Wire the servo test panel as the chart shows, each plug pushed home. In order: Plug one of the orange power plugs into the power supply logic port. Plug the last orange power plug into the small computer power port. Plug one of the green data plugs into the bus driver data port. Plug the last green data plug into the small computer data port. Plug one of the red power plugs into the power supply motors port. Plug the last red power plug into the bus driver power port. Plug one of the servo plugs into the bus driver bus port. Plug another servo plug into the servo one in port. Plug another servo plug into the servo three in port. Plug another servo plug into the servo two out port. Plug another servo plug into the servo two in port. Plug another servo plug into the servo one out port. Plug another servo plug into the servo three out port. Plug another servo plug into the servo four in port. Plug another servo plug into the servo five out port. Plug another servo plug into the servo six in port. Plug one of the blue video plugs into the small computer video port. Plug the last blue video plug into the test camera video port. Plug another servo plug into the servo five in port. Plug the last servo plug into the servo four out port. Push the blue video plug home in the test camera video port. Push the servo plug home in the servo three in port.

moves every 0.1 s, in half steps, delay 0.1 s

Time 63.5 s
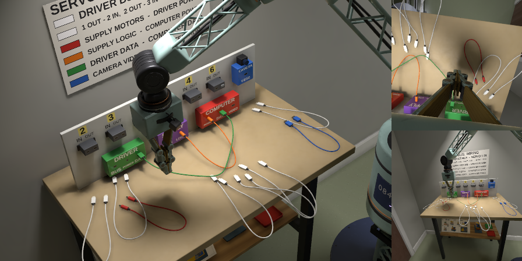C539 R454767541499600503419501442000e556625560

R433504411495498503500
R433504411
R435510414496500500500
R445530420
R454558434
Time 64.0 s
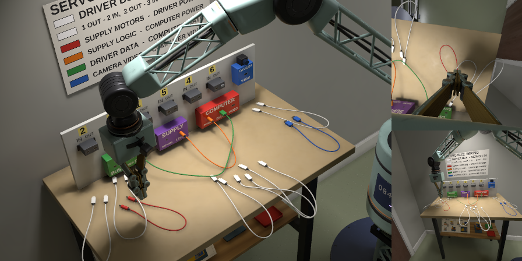C539 R437768517501600502419502441000e542640548

R472582460
R486594487496500505500
R495586498
R496564500
R500536500
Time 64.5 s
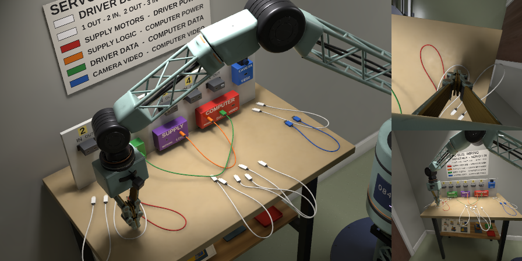C539 R431789509501600501419501441000e532654541

R502518499
R509504491
R518502477
R531502457
R543504439
